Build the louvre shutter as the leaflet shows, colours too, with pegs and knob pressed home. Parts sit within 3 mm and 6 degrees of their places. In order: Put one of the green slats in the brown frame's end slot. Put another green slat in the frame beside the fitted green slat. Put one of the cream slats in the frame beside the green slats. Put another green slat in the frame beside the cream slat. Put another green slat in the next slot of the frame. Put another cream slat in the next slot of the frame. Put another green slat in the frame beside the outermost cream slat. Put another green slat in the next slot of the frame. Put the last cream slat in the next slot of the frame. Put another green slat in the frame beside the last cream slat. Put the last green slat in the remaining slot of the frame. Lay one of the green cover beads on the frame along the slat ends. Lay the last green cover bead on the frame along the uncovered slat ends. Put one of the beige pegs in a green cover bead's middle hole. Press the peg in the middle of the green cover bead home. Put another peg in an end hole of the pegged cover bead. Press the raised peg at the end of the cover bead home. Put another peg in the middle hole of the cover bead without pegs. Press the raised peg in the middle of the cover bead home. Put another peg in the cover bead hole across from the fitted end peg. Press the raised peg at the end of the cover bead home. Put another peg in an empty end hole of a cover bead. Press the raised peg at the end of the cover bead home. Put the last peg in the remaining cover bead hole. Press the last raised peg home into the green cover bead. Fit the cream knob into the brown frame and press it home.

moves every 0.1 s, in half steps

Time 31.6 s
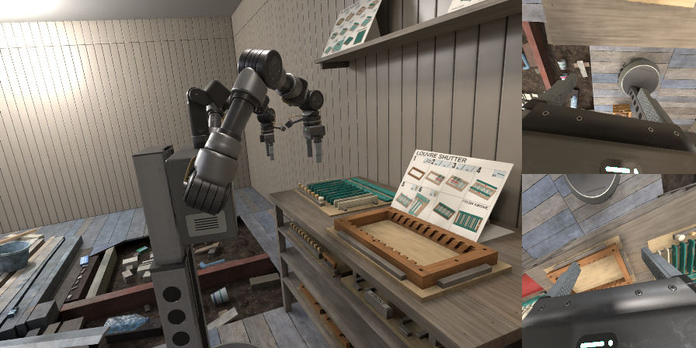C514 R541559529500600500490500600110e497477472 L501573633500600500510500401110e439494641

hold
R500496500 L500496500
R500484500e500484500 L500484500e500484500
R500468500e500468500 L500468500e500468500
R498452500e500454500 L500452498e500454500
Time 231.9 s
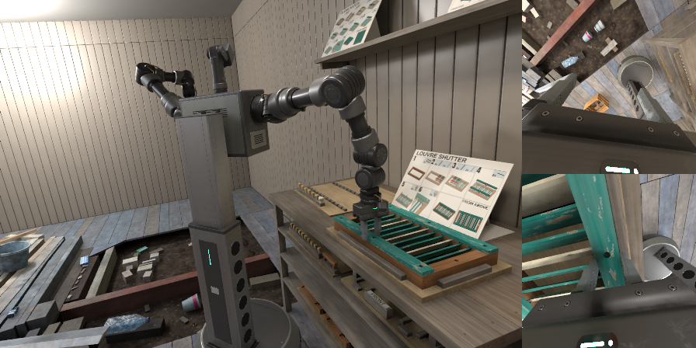C514 R578625487500600500404500471040e557496481 L388527720500600500584500446110e343448677

hold
R500500500500500500513
hold
hold
hold
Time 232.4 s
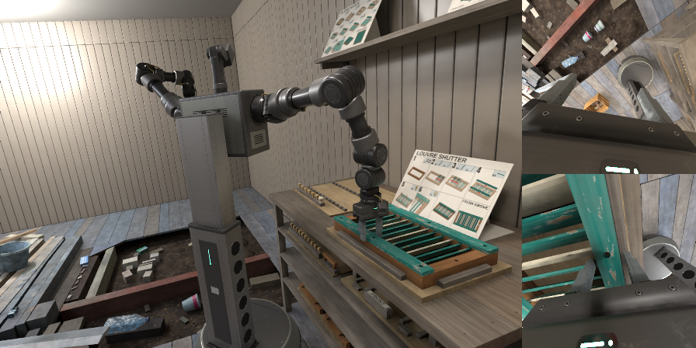C514 R578625487500600500404500471053e557496481 L388527720500600500584500446110e343448677

R500488500
R502468502
R505454511500496500497
R509458527500492500500
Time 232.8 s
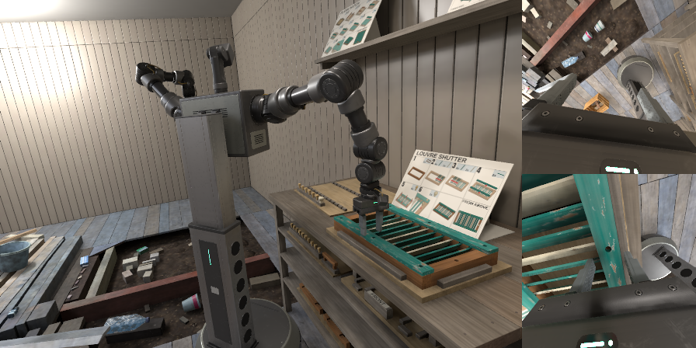C514 R579619488500600500405500469053e556492481 L388527720500600500584500446110e343448677

R519472552500486500500
R532488580500480500493e530500517
R544498603500474500487
R547500615500472500500
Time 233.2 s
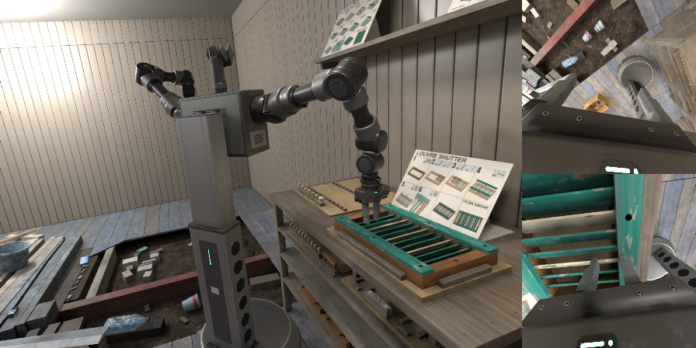C514 R584616501500600500409500458037e561491484 L388527720500600500584500446110e343448677

R542502619500472500496
R536500620500474500500
R530500622500474500500
R526500623500470500500e559542548
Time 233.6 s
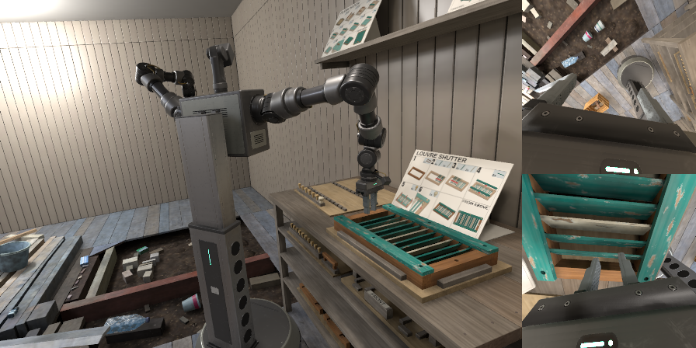C514 R591616524500600500418500443033e574496493 L388527720500600500584500446110e343448677

R524500623502468500500e557550552
R524500625502468500500
R520500623500472500500
R516500624500472500500
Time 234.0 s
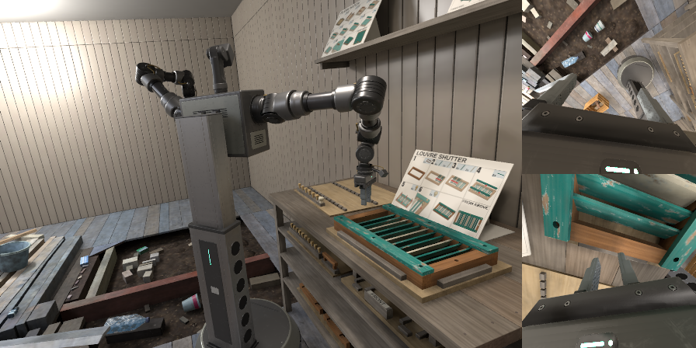C514 R596616551500600500433500425033e585505504 L388527720500600500584500446110e343448677

R510500626500472500500
R502500625500470500500
R494500624500470500500
R485500625500470500500
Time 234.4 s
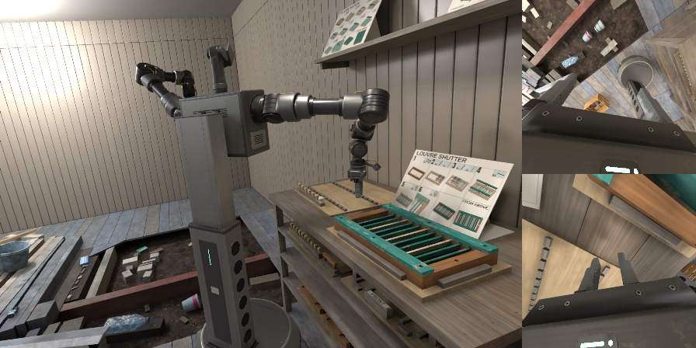C514 R596616572500600500447500415033e595515520 L388527720500600500584500446110e343448677

R478500622500470500500e541536611
R468500621500470500500e535534614
R462498617500470498500
R450500616500470500500
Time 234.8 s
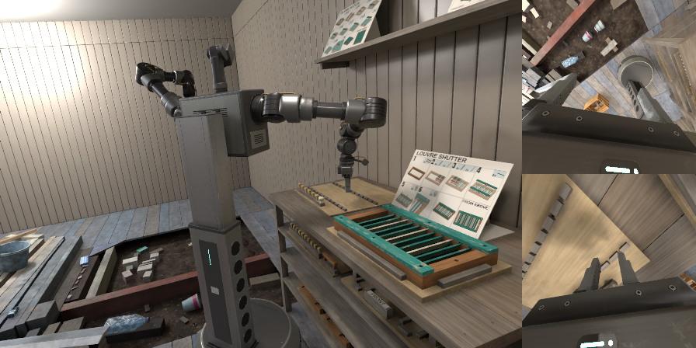C514 R590616596500600500466500406033e602522542 L388527720500600500584500446110e343448677

R442500613500470500500e516520626
R437500608500470500500e509506636
R435500606500470500500e502490641
R435500606500468500500e494484638
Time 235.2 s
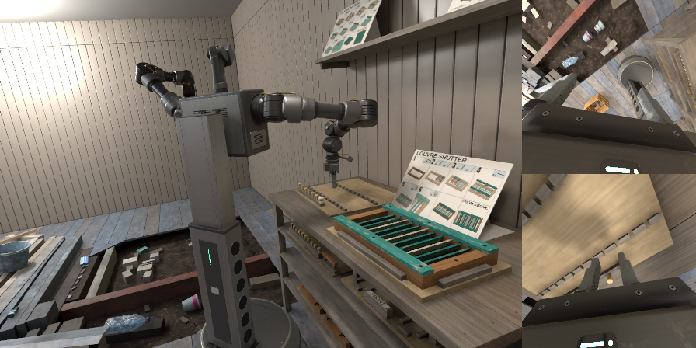C514 R577616620500600500488500401033e603524567 L388527720500600500584500446110e343447677

R433500604500468500500e482488639
R431498604500470500500e473496632
R429498603500472500500e463490633
R429498603500474500500e455488628
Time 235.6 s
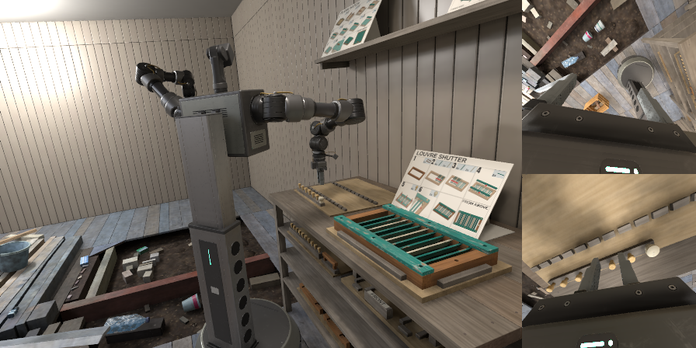C514 R564616640500600500508500400033e599522593 L388527720500600500584500446110e343448677

R430500601500472500500e448494619
R428504599500470500500e443506607
R435512588502472500500e442510593
R449522565502480500500
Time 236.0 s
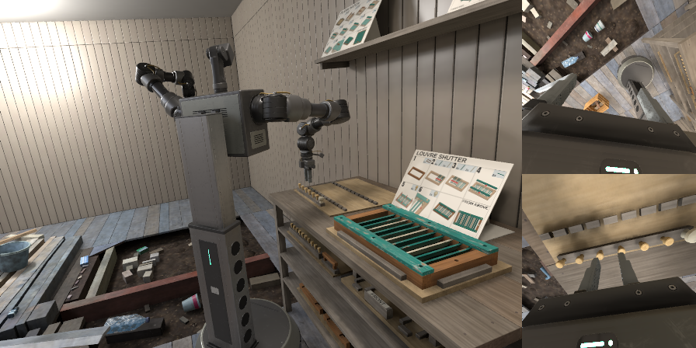C514 R551618658500600500526500404033e588522615 L388527721500600500584500446110e343448677

R470526541502488500500
R486526519
R495520506
R500512500500500500500
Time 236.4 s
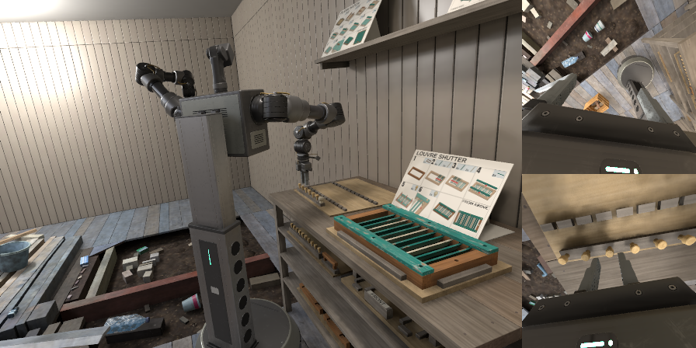C514 R548622662500600500530500405033e583526621 L388527720500600500584500446110e343448677

R500506500
hold
hold
hold
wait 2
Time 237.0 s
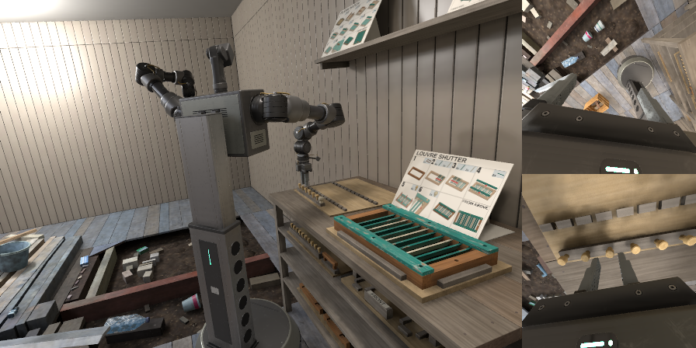C514 R548623662500600500530500405033e583526621 L388527720500600500584500446110e343448677

R502514500
R500530498
R500536498
R500528498
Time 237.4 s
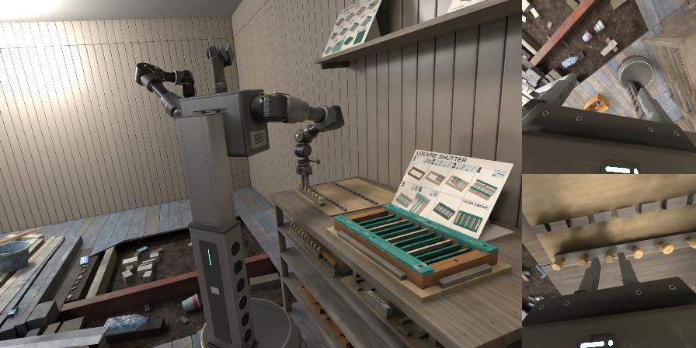C514 R548628662500600500530500405033e582529621 L388527720500600500584500446110e343448677

R502516500
hold
hold
R500498498500500500468
hold
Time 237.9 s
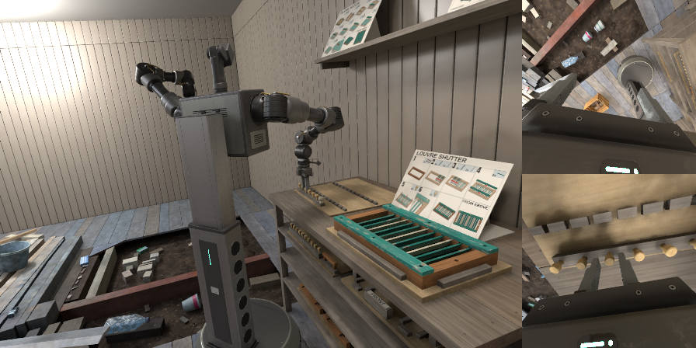C514 R548629662500600500530500405033e582531621 L388527720500600500584500446110e343448677

R500500500
hold
hold
hold
R500496500
